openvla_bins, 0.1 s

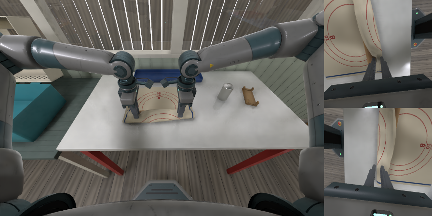R 92 26 553, 0 66 75, -1 -75 66, 18. L -129 31 549, 0 66 75, 2 75 -66, 18. Base. Head 0 49. Camera 1334, 0 -66 -75

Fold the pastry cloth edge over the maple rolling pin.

128 125 131 128 128 128 36 128 128 128 128 128 128 35 128 128 128 128 128
